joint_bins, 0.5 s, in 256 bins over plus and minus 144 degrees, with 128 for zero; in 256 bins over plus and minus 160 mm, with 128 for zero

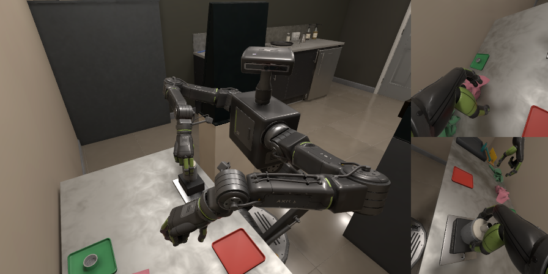R joints 103 27 -92 117 -90 53 -159, 364 52 939, -1 0 -100, 30 95 0, 52, tips 14 12 125, 24 80 126, 6 80 126, -10 43 56, -22 42 51. L joints -24 107 33 99 113 -59 -10, 468 387 999, 0 -1 -100, -89 45 0, 56, tips 15 -11 124, 24 -82 126, 6 -82 125, -10 -40 66, -21 -39 60. Torso joints 317. Base. Camera 542 741 1523, -29 -80 -53, -94 34 -1

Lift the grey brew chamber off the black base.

128 128 128 128 129 128 128 97 128 127 128 129 128 128 128 128 128 128 128 128 128 128 128 128 128 128 128 128 128 128 149 128 128 128 128 128 128 128 128 128 128 128 128 128 128 128 128 128 128 128
